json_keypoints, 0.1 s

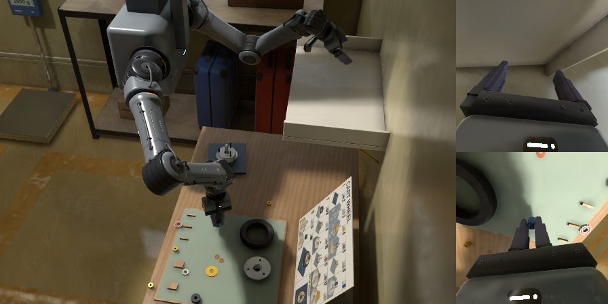R 272 -325 63, 0 0 -100, -89 -46 0, 17. L 662 243 462, 59 38 -71, -22 93 31, 94. Base. Camera 529 -1406 1459, -14 71 -69, 98 18 -2
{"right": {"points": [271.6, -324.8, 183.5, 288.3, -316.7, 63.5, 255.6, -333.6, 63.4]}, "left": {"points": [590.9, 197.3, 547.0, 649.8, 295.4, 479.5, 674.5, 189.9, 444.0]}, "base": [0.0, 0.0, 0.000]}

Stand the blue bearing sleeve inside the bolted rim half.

{"right": {"points": [267.5, -289.6, 212.4, 279.8, -281.8, 92.5, 256.0, -298.0, 92.4]}, "left": {"points": [591.3, 198.0, 547.4, 650.1, 296.2, 480.0, 674.9, 190.8, 444.4]}, "base": [0.0, 0.1, 0.000]}
